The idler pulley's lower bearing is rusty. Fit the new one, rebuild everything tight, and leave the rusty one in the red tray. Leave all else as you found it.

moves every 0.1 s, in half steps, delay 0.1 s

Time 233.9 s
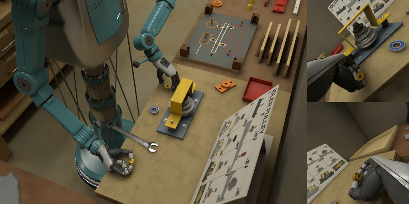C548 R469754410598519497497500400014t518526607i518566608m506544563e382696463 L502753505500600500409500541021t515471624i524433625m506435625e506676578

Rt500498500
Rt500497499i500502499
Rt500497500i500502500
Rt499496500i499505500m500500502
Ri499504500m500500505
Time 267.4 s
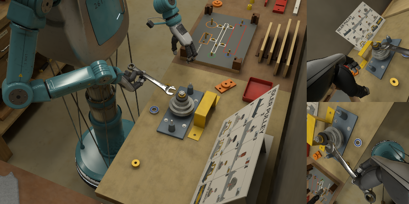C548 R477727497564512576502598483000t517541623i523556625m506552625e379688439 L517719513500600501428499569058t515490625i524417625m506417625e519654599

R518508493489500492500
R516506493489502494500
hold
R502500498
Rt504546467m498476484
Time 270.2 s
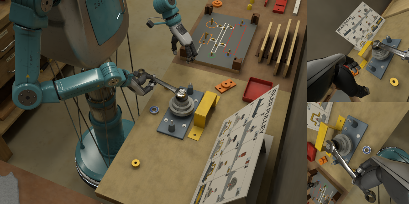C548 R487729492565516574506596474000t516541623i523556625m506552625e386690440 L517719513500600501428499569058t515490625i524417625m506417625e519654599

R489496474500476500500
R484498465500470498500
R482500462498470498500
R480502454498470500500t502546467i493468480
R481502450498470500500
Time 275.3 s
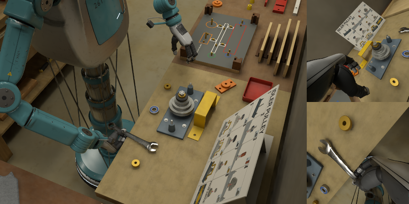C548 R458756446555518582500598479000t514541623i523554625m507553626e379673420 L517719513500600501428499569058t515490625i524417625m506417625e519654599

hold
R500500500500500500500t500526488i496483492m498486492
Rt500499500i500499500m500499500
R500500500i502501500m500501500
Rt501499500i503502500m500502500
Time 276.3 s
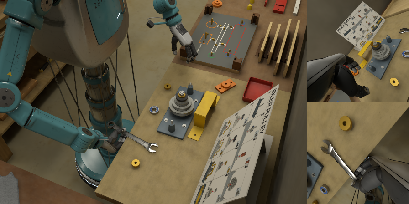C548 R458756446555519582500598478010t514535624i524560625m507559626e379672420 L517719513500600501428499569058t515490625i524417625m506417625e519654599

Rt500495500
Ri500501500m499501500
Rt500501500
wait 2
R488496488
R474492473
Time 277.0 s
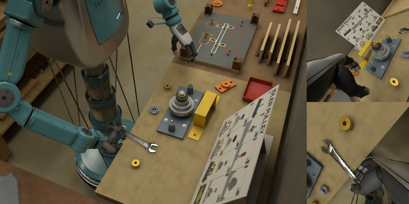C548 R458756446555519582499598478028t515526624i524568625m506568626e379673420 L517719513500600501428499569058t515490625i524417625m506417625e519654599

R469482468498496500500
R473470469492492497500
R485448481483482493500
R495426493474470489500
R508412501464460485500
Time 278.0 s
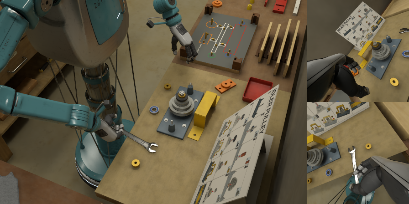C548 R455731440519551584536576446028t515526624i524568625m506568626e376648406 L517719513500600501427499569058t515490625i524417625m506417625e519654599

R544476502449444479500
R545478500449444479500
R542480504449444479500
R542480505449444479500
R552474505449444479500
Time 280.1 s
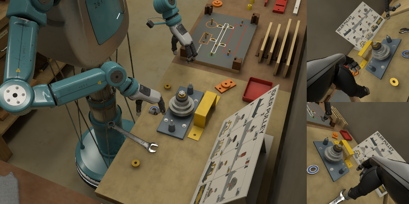C548 R485718439500600500600500493057t515500626i519596627m505546595e395663409 L517719513500600501428499569058t515490625i524417625m506417625e519654599

Rm501499488
Rm501499495
Rm500499498
hold
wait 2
R516498513500498500500t501510501i500493501
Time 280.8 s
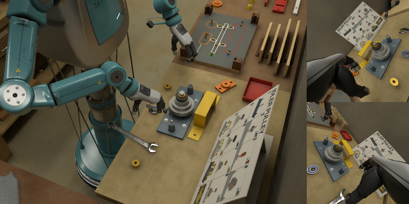C548 R485718439500600500600500493071t515488623i515604624m506543575e395663409 L517719513500600501428499569058t515490625i524417625m506417625e519654599

R536498527500496500500t501515501i500488501
R554500540500496500500t500515501i500489501
R566500551500494500500t500512500i500493499
R575500558500494498500t500513500i500492499
R576500561500494498500t500513500i500491499
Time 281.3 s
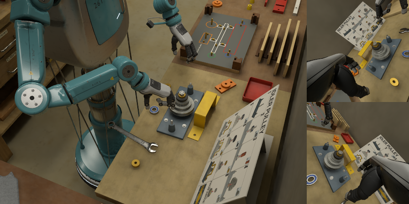C548 R496718446500600500600500496047t515505625i515590626m506543575e406671414 L517719513500600501427499569058t515490625i524417625m506417625e519654599

R574502562500494500500t500512500i500489500e584524540
R566506561500494500500t500510500i500488500
R549522543t500508500i500488500
R530536526500496498500t500508500i500488500
R514542511t500503499i500495499
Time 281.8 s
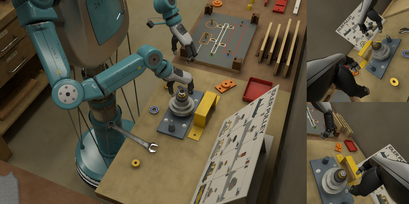C548 R514720462499600500600501501021t515522625i516573625m506543574e426677425 L517719513500600501428499569058t515490625i524417625m506417625e519654599

R503538505t502522493i503477493m500500498
R500522502t500503500i500496500m500501500
hold
Rt500505499i500496499m501500500
Rt503529487i505472486m500500497
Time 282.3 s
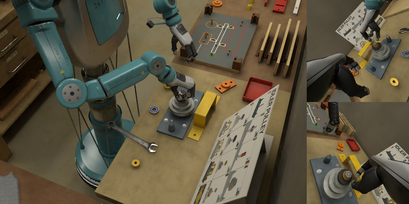C548 R515727463500600500600500502005t516532623i516561625m506544574e426680428 L517719513500600501428499569058t515490625i524417625m506417625e519654599

Rt500503499i500497499m500499500
Rt499489503i498512504m500500501
Rt499489504m500500502
hold
R497500504
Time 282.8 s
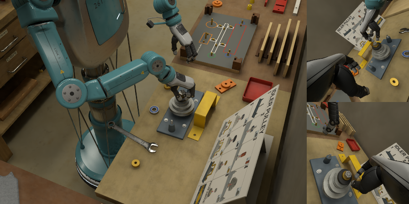C548 R515727463500600500600500502005t515533623i516561625m506544574e426680428 L517719513500600501428499569058t515490625i524417625m506417625e519654599

R481500525
R470498552
R491498563
R521500563
R537504521500500502500i501492499
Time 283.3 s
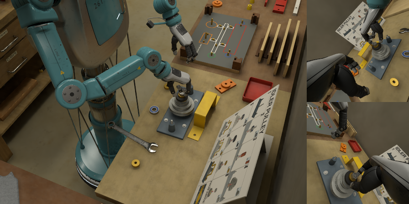C548 R512727470501600500600499502012t515530625i514570626m506544574e426682431 L517719513500600501428499569058t515490625i524417625m506417625e519654599

R537502464i500497500
R506502434i500499500
R476500431
R460498472t490507498
R461498534i500501500e478508498
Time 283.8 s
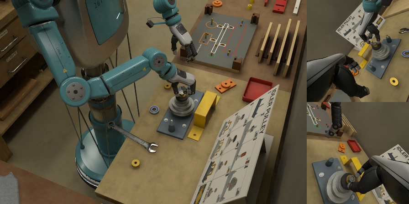C548 R515727465500600500600500501012t518527625i515563625m506544574e427681429 L517719513500600501428500569058t515490625i524417625m506417625e519654599

R490498565
R522498567t501500500
R537500533i502491499
R538498468
R510498435i500499500
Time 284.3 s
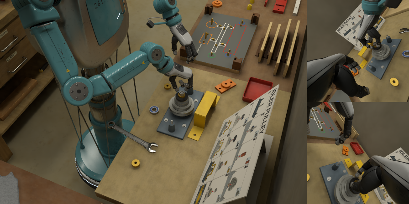C548 R516727475500600500600500502009t515531624i515564626m506544574e430683434 L517719513500600501427499569058t515490625i524417625m506417625e519654599

R480496431
R464496473t491507499
R461498536
R491500563t499501500
R523502563
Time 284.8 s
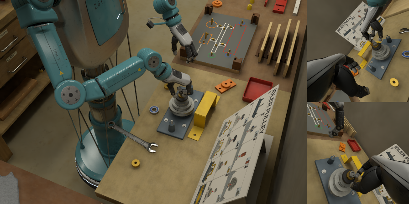C548 R511726467500600500600500501009t515531624i515566626m506544574e424682429 L517719513500600501428499569058t515490625i524417625m506417625e519654599

R538502525t501499500i502491498
R539496466i500496499e524480488
R509496437i500499500
R480496433t496503499
R464496475t491508498
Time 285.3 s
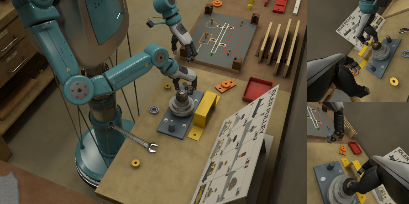C548 R517726469500600501600500502015t523523625i515563625m506544574e430681431 L517718513500600501427500569058t515490625i524417625m506417625e519654599

R463500536t497504499
R492500566t500501500
R523500565
R538500525i501492498
R539498464i500497499
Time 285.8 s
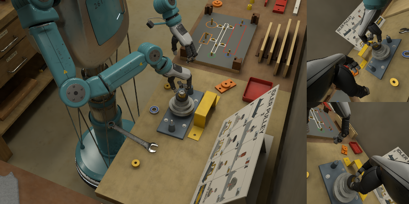C548 R514726474500600500600500502010t515530624i515566626m506544574e429683433 L517719513500600501428499569058t515490625i524417625m506417625e519654599

R510500433
R478502429i500501500
R463506471t490506499
R463508534t495503499
R492500566t499501500
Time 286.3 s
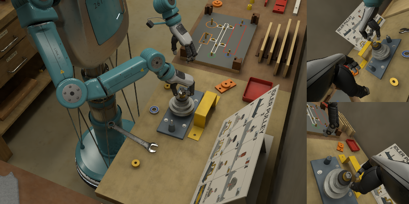C548 R514726465500600500600500502009t516530624i515563625m506544574e426681428 L517719513500600501428499569058t515490625i524417625m506417625e519654599

R522500567e538510535
R538504527i501493499
R539504466
R508502434i500499500
R476502433
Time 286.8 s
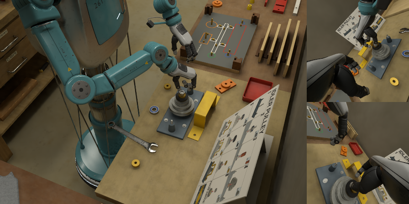C548 R518726473500600500600500502012t519527625i515563625m506544574e431682433 L517719513500600501427499569058t515490625i524417625m506417625e519654599

R461500471
R460500531t494505499
R489500563t499501499
R520500567
R537500531t501499500i502491499
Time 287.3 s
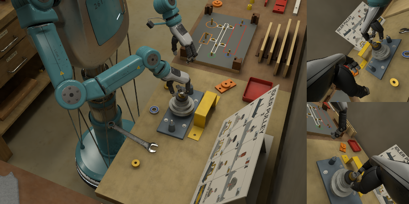C548 R512726470501600499600499501012t514531624i514571627m506544574e426683431 L517719513500600501428499569058t515490625i524417625m506417625e519654599

R538498470
R507502438i500499500
R475500435
R462498475t492506499
R463500534e482508501
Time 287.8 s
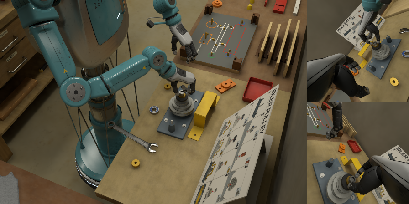C548 R515726466500600500600500501012t517527625i516563625m506544574e427681430 L517719513500600501428499569058t515490625i524417625m506417625e519654599

R492500566t499501500
R523498573t501500500
R537498533i502490498
R536496468i500497499
R508500432
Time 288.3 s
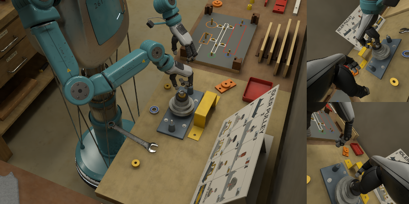C548 R516726476500600500600500502009t515530624i516564625m506544574e430683435 L517719513500600501427499569058t515490625i524417625m506417625e519654599

R478502431t498501500
R463498469t492505499i500501500
R462498528t496504499
R489498559t499501500
R519500564
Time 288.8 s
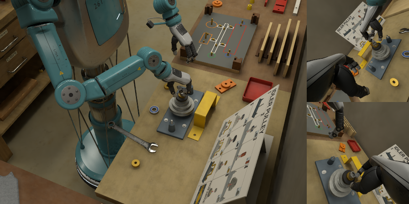C548 R512725467500600499600500501010t515530624i515566625m506544574e425682429 L517719513500600501428499569058t515490625i524417625m506417625e519654599

R538502527i501491499
R543500463e524480488
R514502431i500499500
R482502430
R467500472t491509498
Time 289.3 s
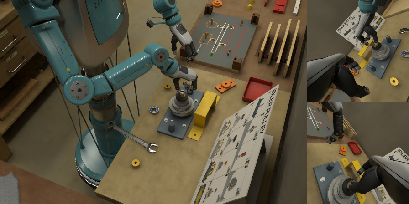C548 R517726469499600501600501502017t523522626i515563625m506544574e430681431 L517718513500600501427500569058t515490625i524417625m506417625e519654599

R461504536
R488504567t500501500
R520504567
R535504529i501492499
R538498468
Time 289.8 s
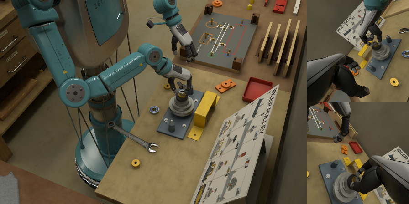C548 R514726474500600500600500502010t515530624i515566626m506544574e428684433 L517719513500600501428499569058t515490625i524417625m506417625e519654599

R509498439i500499500
R481498436
R465500471t490507498
R462500530
R491500563t500501500
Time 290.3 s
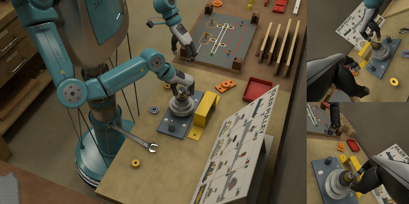C548 R514726465500600500600500502009t515529625i515563625m506544574e426681429 L517719513500600501428499569058t515490625i524417625m506417625e519654599

R522500569e540510538
R537502529i501492498
R539500466i500497499
R508502434i500499500
R479502427i500501500
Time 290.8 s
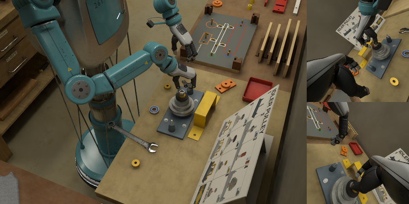C548 R518726473500600500600500502010t518528625i515563625m506544574e431682434 L517719513500600501427500569058t515490625i524417625m506417625e519654599

R478502441t490505498
Rt494505498
Rt499501499
hold
R495500503t501499501
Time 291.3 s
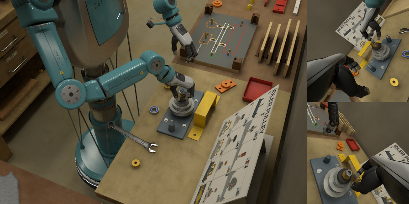C548 R515727463500600500600500502008t514531624i515563625m506544574e426680428 L517719513500600501428499569058t515490625i524417625m506417625e519654599

R482498523
R471496548
R495498564
R525504563
R540504526i501491499
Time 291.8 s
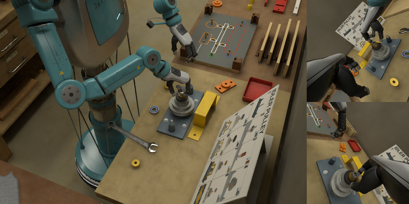C548 R512726470501600499600499501013t515530625i514571626m506544574e426683431 L517719513500600501428499569058t515490625i524417625m506417625e519654599

R541500465i500496500
R509498437i500499500
R477498435
R460500472t489508498e461494471
R460500531
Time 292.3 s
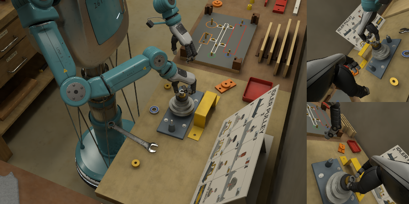C548 R516726465500600500600500501012t518526625i515563625m506544574e427681430 L517719513500600501428500569058t515490625i524417625m506417625e519654599

R489498563t499501499
R519496564t501500500
R534500526i501491499
R537500464
R512502435i500499500
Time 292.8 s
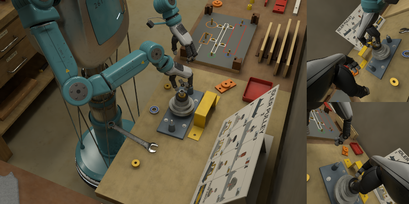C548 R515726474500600500600500502009t515531624i515564625m506544574e429683434 L517719513500600501427499569058t515490625i524417625m506417625e519654599

R484502430
R484502454t494507499i500501500
Rt498502500
hold
Rt501500500
